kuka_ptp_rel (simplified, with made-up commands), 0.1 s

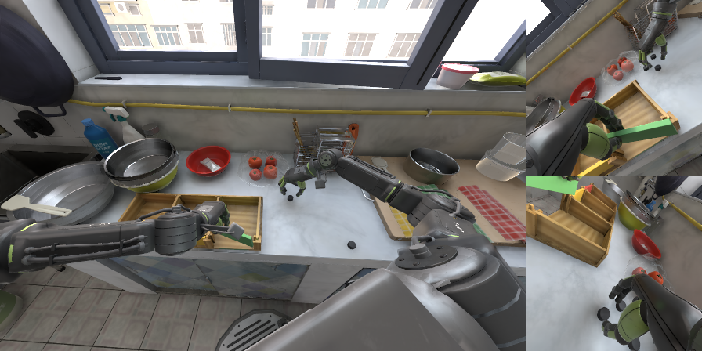R joints 24 61 -30 93 85 -57 -37, 468 -337 47, 0 1 -100, 68 73 0, 39, tips 15 20 124, 24 74 125, 6 74 125, -10 40 66, -22 39 60. L joints 86 24 -103 125 39 -70 86, 385 -34 132, 2 -6 -100, -88 48 -5, 2, tips 12 -36 124, 27 -50 123, 9 -56 126, -10 -43 56, -22 -42 51. Torso joints 422. Base. Head -25 45. Camera 96 -36 614, 64 -30 -71, -42 -91 0

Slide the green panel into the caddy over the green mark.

R: PTP_REL {A1 0.07, A2 -0.03, A3 -0.01, A4 0.01, A5 -0.04, A6 -0.05, A7 0.06}
R: GRIP(39.2)
L: PTP_REL {A1 -0.01, A2 0.06, A3 -0.02, A4 -0.02, A5 -0.01, A6 0.06, A7 -0.05}
L: GRIP(0.0)
